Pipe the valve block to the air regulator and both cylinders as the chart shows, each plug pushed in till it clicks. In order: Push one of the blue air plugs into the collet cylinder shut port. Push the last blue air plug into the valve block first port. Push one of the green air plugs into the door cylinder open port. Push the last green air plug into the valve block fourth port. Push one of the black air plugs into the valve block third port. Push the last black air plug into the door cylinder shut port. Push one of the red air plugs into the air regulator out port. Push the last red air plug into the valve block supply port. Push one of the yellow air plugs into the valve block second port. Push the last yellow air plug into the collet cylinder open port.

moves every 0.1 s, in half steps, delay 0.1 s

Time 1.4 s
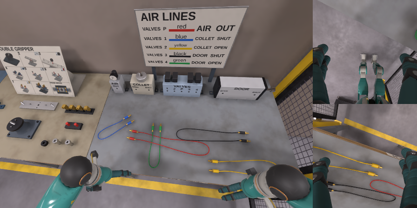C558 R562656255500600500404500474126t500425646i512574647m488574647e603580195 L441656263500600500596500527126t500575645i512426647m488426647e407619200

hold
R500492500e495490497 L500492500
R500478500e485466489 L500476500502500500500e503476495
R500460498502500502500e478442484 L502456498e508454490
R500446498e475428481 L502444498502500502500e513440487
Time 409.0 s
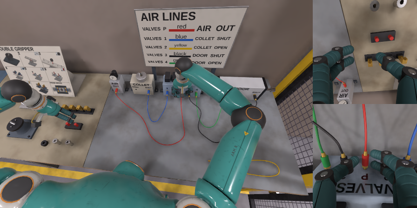C558 R521668367504599512400503507020t500481646i512518647m488518647e562611299 L386642326503599510404500530040t500529645i512472647m488472646e323590277

R500506500504502500500e507494496
R500506500504502500500
R500504500504502500500
R500500500
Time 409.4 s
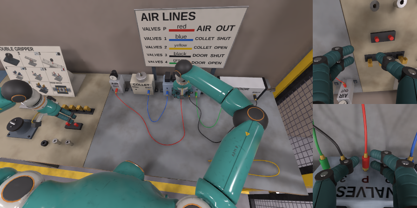C558 R521669367504599515400503508020t500481646i512518647m488518647e563611299 L386642326503599510404500530040t500529645i512472647m488472646e323590277

hold
hold
Rt500506500i500495500m500495500
hold
Ri500494500
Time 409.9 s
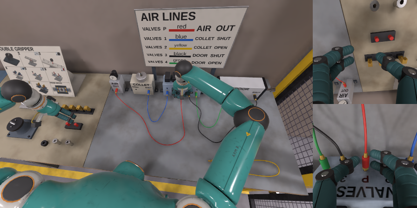C558 R521669367504599515400503509013t500485646i512515647m488515647e563611299 L386642326503599510404500530040t500529645i512472647m488472646e323590277

Rt500506500i500494500m500495500
Rt500501500i500499500m500499500
Rt500510496i500493497m500492497
Rt500519490i500485493m500485493
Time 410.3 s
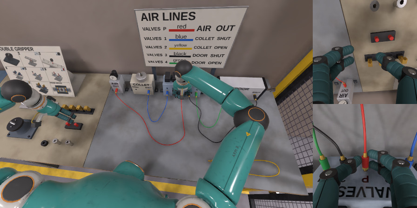C558 R521669367504599515400503509010t500486646i512513648m488514647e563611299 L386642326503599510404500530040t500529645i512472647m488472646e323590277

Rt500526485i500479490m500479490
hold
Rm500479490
Rm500480491
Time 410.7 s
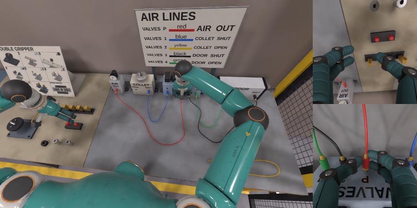C558 R521669367504599515400503508006t500489645i512511646m488513646e563611299 L386642326503599510404500530040t500529645i512472647m488472646e323590277

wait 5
R501498502
hold
hold
hold
R502498503
R501500506
